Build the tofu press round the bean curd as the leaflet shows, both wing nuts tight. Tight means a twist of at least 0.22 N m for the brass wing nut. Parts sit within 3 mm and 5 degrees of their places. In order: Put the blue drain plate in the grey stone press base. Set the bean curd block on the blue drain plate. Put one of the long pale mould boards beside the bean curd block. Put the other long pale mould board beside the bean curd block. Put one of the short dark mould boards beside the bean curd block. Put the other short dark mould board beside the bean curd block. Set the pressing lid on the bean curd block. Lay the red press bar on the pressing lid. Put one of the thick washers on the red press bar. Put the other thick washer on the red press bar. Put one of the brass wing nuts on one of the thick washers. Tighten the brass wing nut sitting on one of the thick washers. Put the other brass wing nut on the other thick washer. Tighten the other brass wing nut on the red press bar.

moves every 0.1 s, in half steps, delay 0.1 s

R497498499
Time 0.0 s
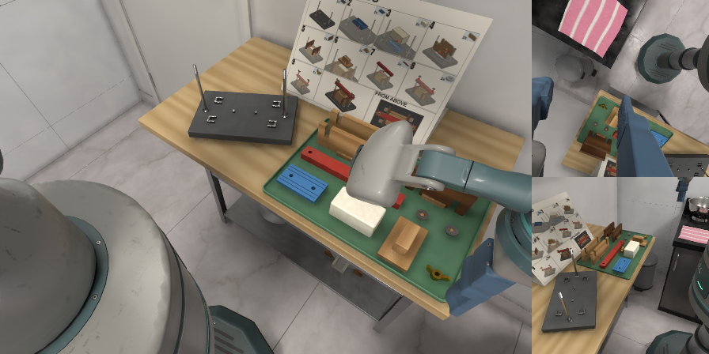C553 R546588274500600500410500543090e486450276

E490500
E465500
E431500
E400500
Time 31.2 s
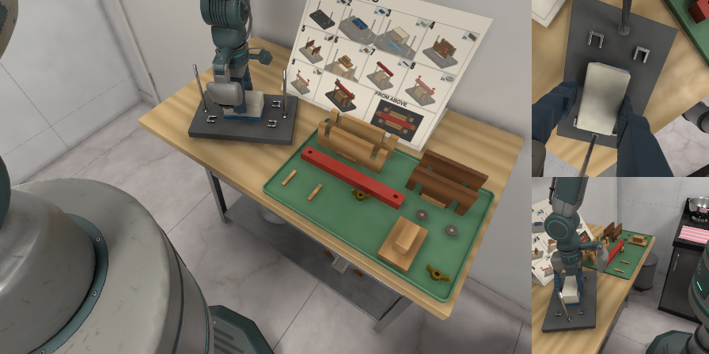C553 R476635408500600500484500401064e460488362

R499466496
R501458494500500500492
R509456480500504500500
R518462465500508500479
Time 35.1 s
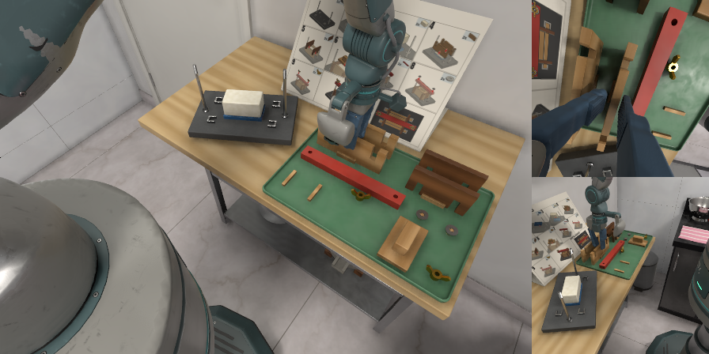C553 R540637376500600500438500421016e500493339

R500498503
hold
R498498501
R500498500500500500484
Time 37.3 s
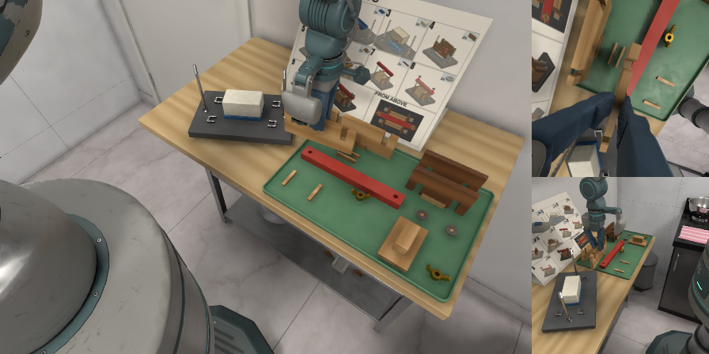C553 R518626381500600499452500413011e485479343

R431496512501486502500
R431496510500486500500
R432496510500486500500
R431498511500486500500
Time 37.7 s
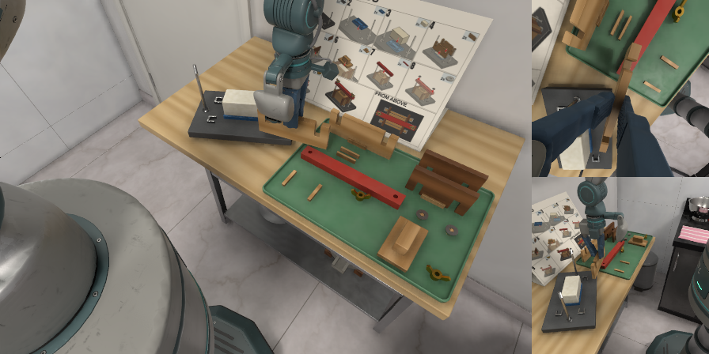C553 R503625383500600499461499408011e477477347

R432498513501486502500
R433496515499486503500
R436496518498486501500
R436498524500486500500
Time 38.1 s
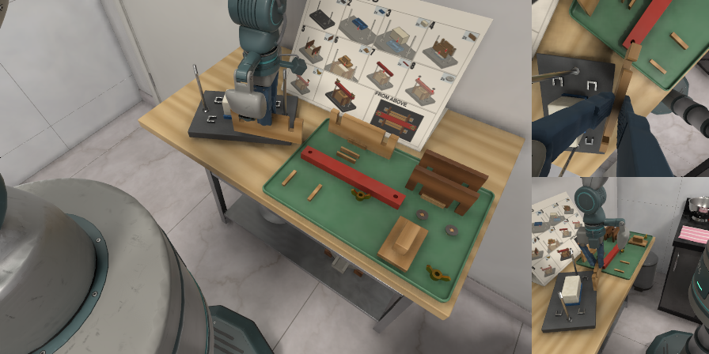C553 R489625387500600498471498404011e468475351

R441500534501486502500
R453502541501488502500
R467504545500490500500
R480504543500494500500
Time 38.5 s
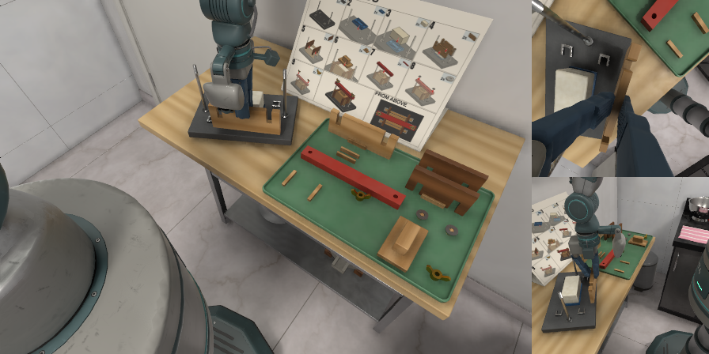C553 R478626395500600498480498402011e461478356

R489504539502496500500
R495502529502496502500
R497502519
R499500508
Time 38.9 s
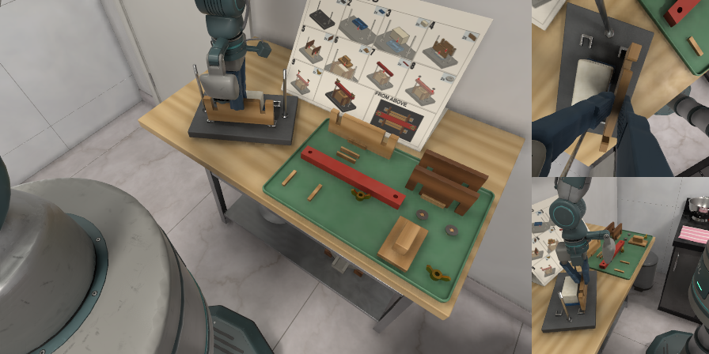C553 R476628402500600498484498401011e460481358

hold
hold
hold
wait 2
R502498498
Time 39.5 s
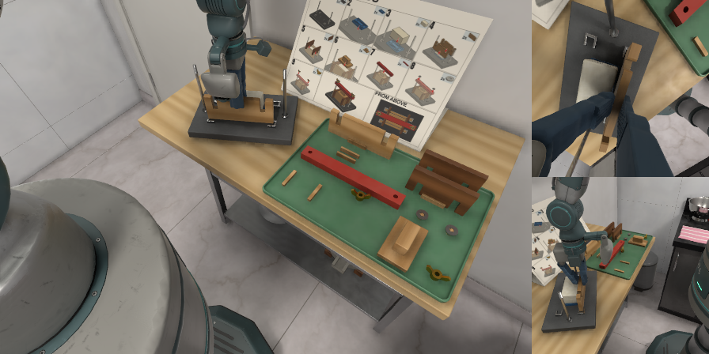C553 R476628403499600498484498401011e460481359

hold
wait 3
R500500498
R500502498
R500504498
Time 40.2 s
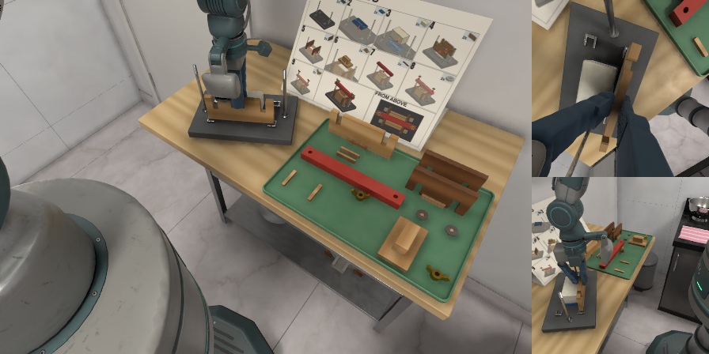C553 R476628403499600498484498401011e460482359

R500506498
R500506498
R500504498
R500504498
